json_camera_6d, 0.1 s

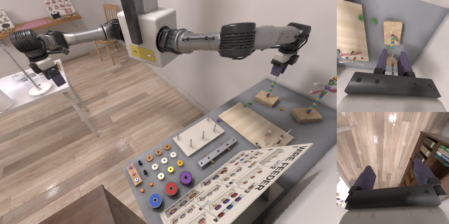R -519 -151 715, 10 68 72, 79 39 -48, 94. L 528 -197 752, 10 68 72, 83 -46 32, 28. Base. Camera 1450, -10 -68 -72
{"right": {"position": [-0.519, -0.151, 0.715], "rotation": [0.609, -0.616, 0.499, 0.787, 0.392, -0.477], "gripper": 0.094}, "left": {"position": [0.528, -0.197, 0.752], "rotation": [-0.550, -0.566, 0.614, 0.829, -0.459, 0.319], "gripper": 0.028}, "base": [0.000, 0.000, 0.000]}

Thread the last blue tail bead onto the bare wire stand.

{"right": {"position": [-0.519, -0.151, 0.715], "rotation": [0.609, -0.616, 0.499, 0.787, 0.392, -0.476], "gripper": 0.094}, "left": {"position": [0.527, -0.208, 0.741], "rotation": [-0.549, -0.566, 0.615, 0.829, -0.459, 0.318], "gripper": 0.028}, "base": [0.000, 0.000, 0.000]}
